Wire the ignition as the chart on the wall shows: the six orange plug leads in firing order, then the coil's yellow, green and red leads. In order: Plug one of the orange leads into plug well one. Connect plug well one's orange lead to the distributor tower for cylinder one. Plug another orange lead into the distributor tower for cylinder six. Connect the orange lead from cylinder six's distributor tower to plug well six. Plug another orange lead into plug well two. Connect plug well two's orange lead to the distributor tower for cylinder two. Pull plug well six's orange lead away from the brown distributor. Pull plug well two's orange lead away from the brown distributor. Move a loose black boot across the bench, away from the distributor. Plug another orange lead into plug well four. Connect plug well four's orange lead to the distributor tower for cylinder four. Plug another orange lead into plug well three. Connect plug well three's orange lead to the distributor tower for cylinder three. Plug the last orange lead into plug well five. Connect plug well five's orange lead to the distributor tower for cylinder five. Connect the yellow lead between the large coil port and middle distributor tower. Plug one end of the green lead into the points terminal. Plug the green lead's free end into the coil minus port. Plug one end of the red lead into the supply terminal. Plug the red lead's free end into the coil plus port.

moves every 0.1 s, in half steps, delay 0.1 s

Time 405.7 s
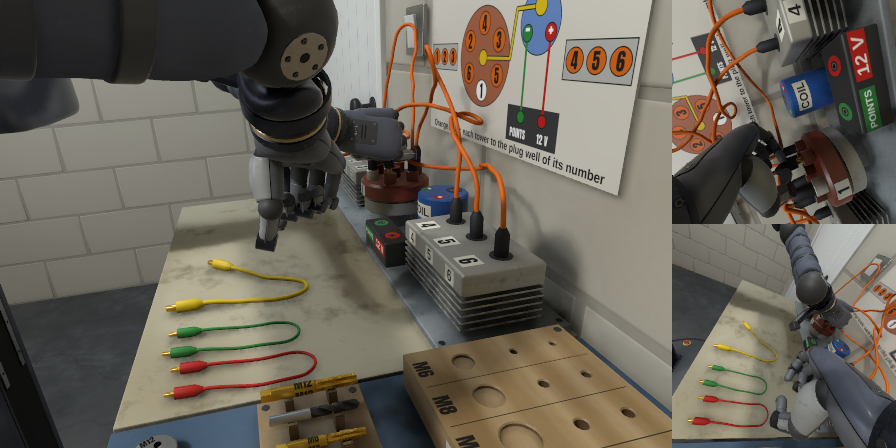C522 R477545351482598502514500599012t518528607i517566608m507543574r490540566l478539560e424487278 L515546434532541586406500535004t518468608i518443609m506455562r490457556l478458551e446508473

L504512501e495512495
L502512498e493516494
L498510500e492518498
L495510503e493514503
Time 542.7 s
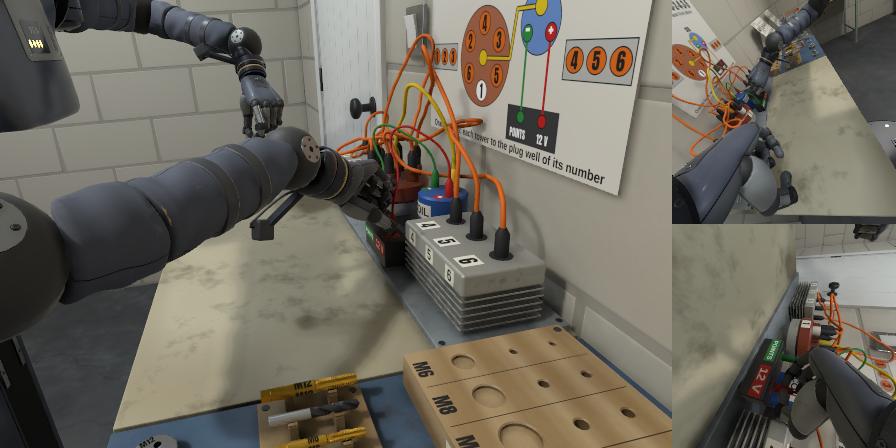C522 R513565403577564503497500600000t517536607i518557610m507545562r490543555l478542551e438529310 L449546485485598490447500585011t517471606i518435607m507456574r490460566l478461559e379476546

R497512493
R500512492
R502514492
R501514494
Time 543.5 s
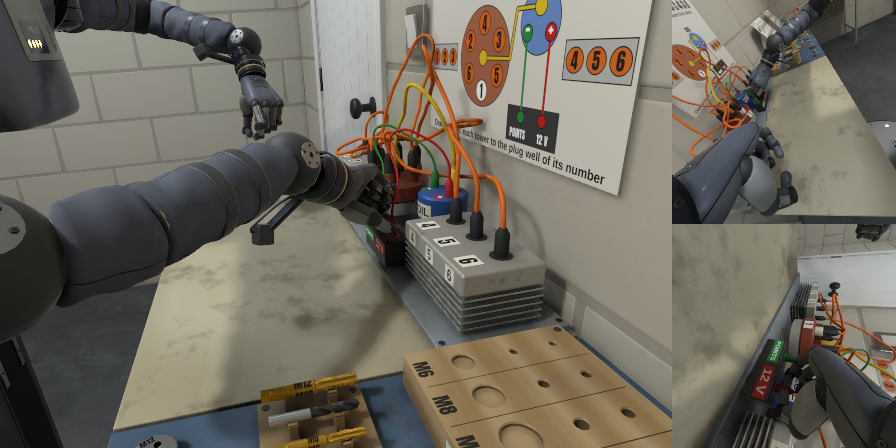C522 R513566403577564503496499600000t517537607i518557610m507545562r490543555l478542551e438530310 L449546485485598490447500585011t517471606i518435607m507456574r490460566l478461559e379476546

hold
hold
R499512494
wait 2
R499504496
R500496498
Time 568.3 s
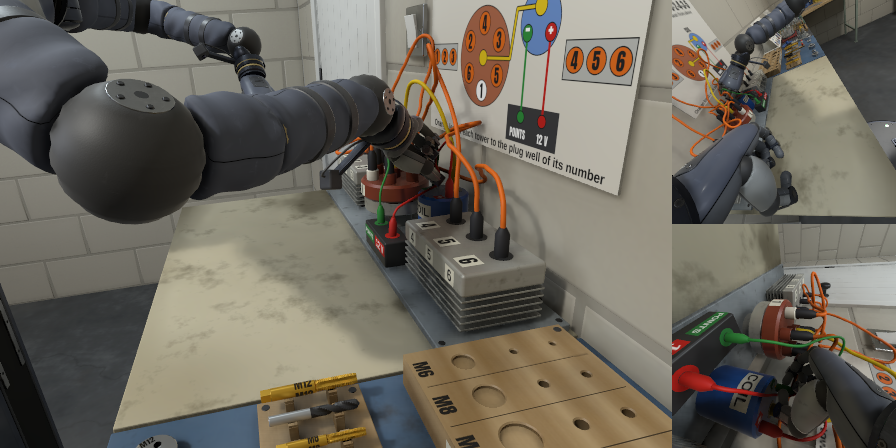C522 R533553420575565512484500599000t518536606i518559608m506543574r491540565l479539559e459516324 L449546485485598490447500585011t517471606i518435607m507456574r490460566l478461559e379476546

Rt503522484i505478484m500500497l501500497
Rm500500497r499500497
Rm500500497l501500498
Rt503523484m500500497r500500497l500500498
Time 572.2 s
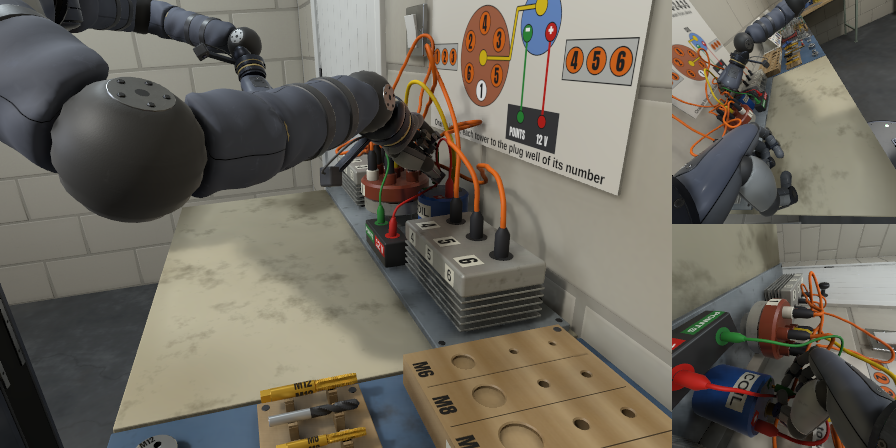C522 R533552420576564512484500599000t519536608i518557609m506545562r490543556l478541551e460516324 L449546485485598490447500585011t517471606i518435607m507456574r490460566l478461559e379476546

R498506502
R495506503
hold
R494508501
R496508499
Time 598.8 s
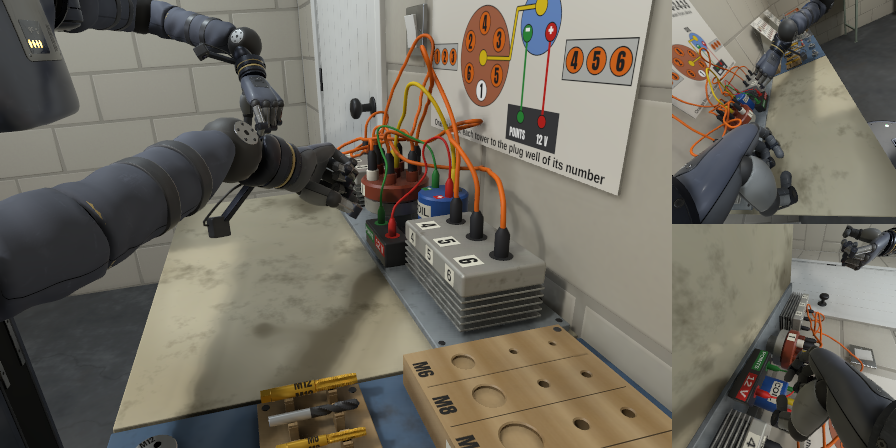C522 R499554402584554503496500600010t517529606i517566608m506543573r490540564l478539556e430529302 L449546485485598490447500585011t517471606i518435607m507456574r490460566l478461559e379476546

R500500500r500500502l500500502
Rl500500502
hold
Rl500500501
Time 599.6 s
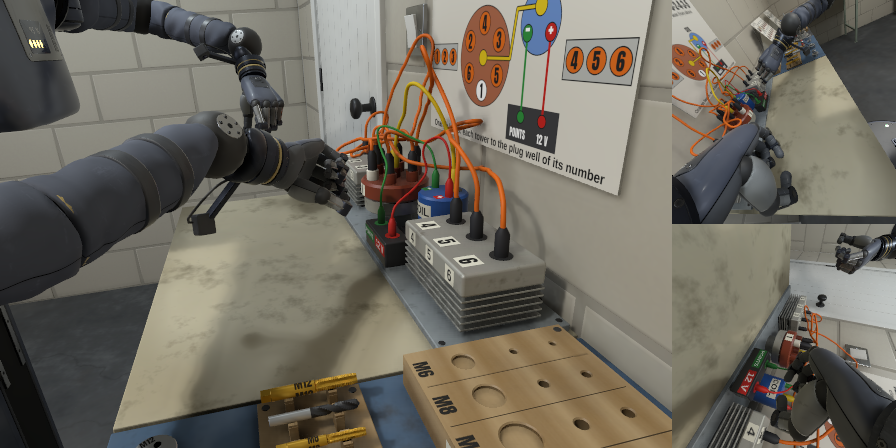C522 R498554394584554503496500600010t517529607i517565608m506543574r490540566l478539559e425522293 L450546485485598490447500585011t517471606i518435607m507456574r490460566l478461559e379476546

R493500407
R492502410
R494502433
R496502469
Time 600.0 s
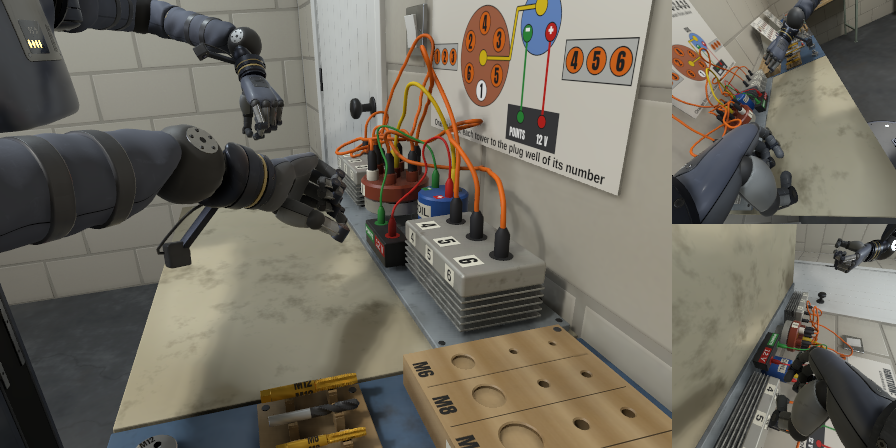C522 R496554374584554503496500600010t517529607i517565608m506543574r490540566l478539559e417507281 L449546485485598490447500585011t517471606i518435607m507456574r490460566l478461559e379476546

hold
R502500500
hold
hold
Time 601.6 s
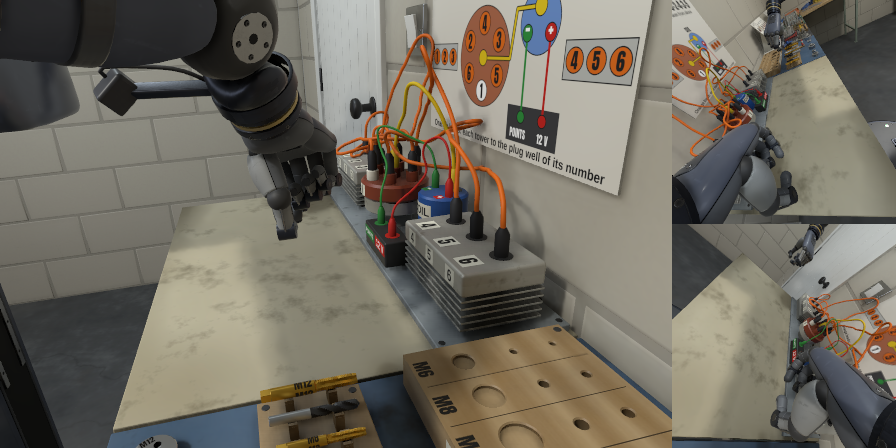C522 R481545354505600500510500599010t517529607i517565608m506543574r490540566l478539559e422484277 L449546485485598490447500585011t517471606i518435607m507456574r490460566l478461559e379476546

R485500476504506538500
R494500491503502517500
hold
hold
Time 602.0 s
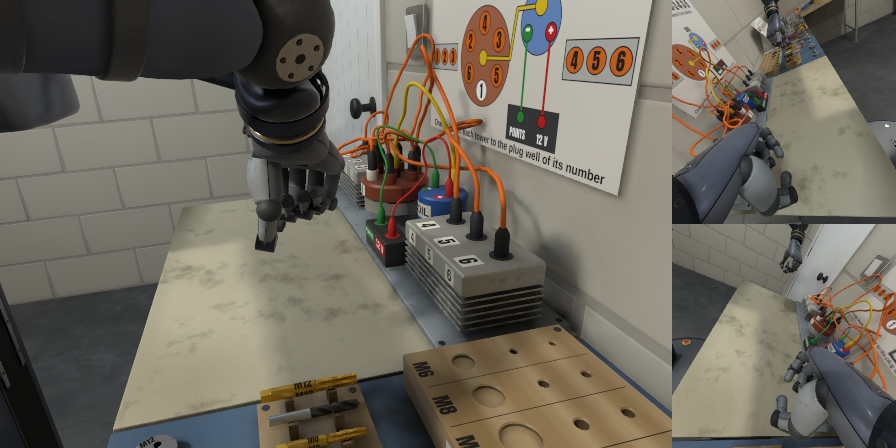C522 R477545350482598503514500599010t517529607i517565608m506543574r490540566l478539559e424486277 L450546485485598490447500585011t517471606i518435607m507456574r490460566l478461559e379476546

hold
hold
hold
R502500500
hold
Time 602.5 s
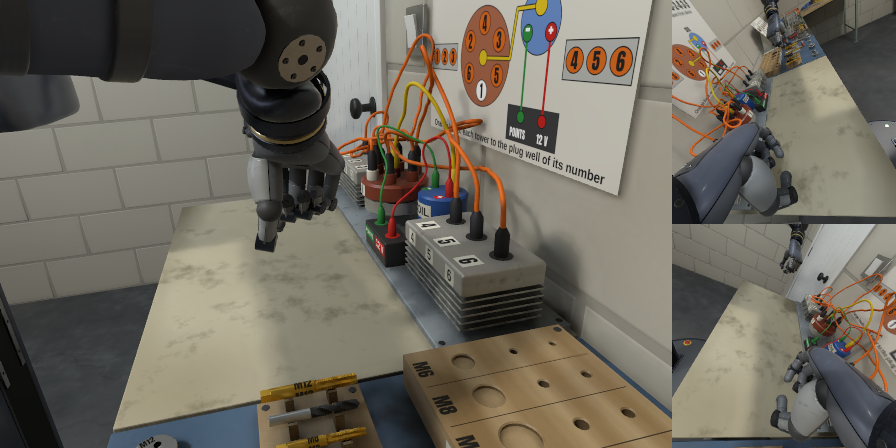C522 R477545350482598502514500599010t517529607i517565608m506543574r490540566l478539559e424486277 L449546485485598490447500585011t517471606i518435607m507456574r490460566l478461559e379476546

hold
hold
hold
hold
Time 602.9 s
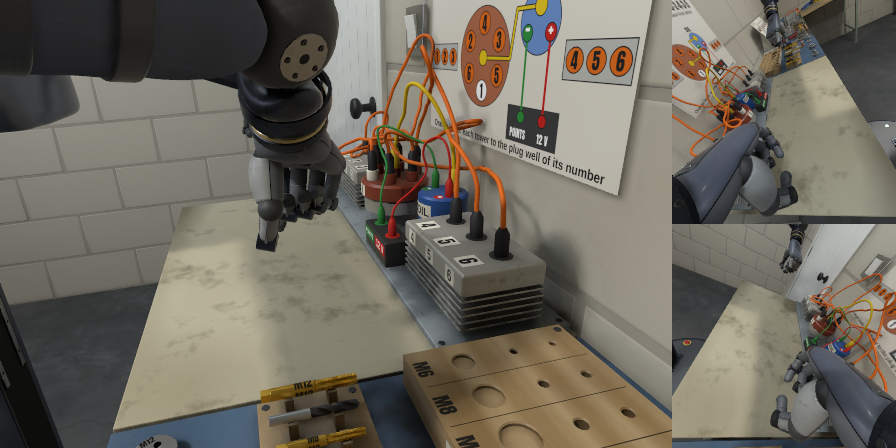C522 R477545350482598502514500599010t517529607i517565608m506543574r490540566l478539559e424486277 L449546485485598490447500585011t517471606i518435607m507456574r490460566l478461559e379476546

hold
hold
hold
hold
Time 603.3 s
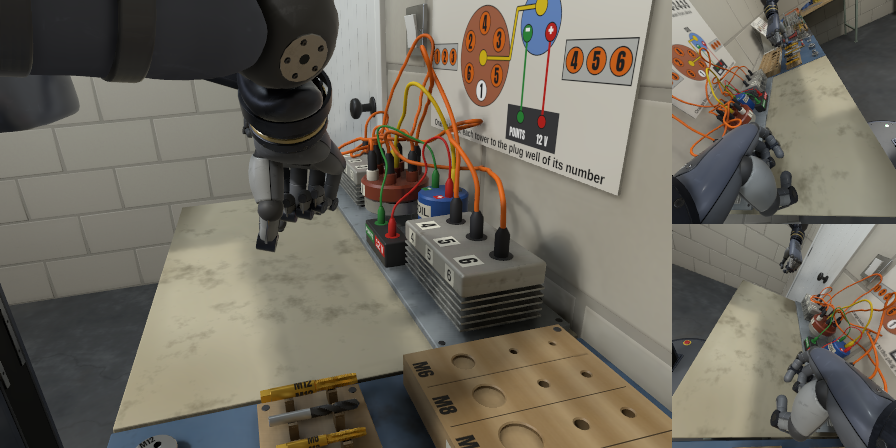C522 R477545350482598502514500599010t517529607i517565608m506543574r490540566l478539559e424486277 L449546485485598490447500585011t517471606i518435607m507456574r490460566l478461559e379476546

done
